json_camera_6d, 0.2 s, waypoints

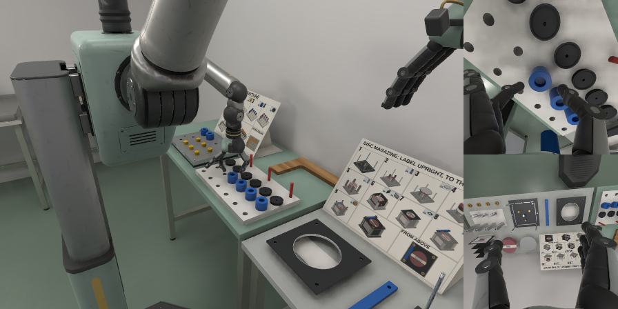R 313 -66 413, -1 89 45, -50 -39 77, 126, tips 0 -75 145, 23 74 147, 0 74 147, -23 74 147. L 5 60 1142, -1 89 45, 97 13 -22, 55, tips 0 38 145, 23 -99 133, 0 -35 146, -23 -103 129. Base. Camera 622, 1 -89 -45
{"right": {"position": [0.313, -0.066, 0.413], "rotation": [-0.867, 0.215, -0.450, -0.498, -0.391, 0.774], "gripper": 0.126, "thumb": [0.000, -0.075, 0.145], "index": [0.023, 0.074, 0.147], "middle": [0.000, 0.074, 0.147], "ring": [-0.023, 0.074, 0.147]}, "left": {"position": [0.005, 0.060, 1.142], "rotation": [0.257, -0.435, 0.863, 0.966, 0.125, -0.224], "gripper": 0.055, "thumb": [0.000, 0.038, 0.145], "index": [0.023, -0.099, 0.133], "middle": [0.000, -0.035, 0.146], "ring": [-0.023, -0.103, 0.129]}, "base": [0.000, 0.000, 0.000]}

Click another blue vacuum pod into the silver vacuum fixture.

{"right": {"position": [0.312, -0.066, 0.413], "rotation": [-0.867, 0.216, -0.449, -0.498, -0.390, 0.774], "gripper": 0.126, "thumb": [0.000, -0.075, 0.145], "index": [0.023, 0.074, 0.147], "middle": [0.000, 0.074, 0.147], "ring": [-0.023, 0.074, 0.147]}, "left": {"position": [0.004, 0.062, 1.143], "rotation": [0.257, -0.433, 0.864, 0.966, 0.122, -0.226], "gripper": 0.055, "thumb": [0.000, 0.037, 0.145], "index": [0.023, -0.103, 0.128], "middle": [0.000, -0.035, 0.146], "ring": [-0.023, -0.103, 0.129]}, "base": [0.000, 0.000, 0.000]}
